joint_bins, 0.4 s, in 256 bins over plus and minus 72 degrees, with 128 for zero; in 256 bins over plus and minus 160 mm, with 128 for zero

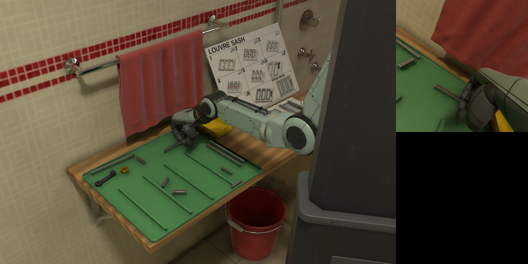R joints -50 12 72 -2 -40 3, 463 472 9, 8 9 -99, 67 74 12, 0, tips 22 46 129, 24 68 131, 8 52 89, -13 49 79. Torso joints 760. Base. Camera -695 205 832, 82 15 -55, 18 -98 0

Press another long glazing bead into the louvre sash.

128 128 128 128 128 128 0 129 128 126 129 127 127 128 129 125 128 128 125 128 128 128 128
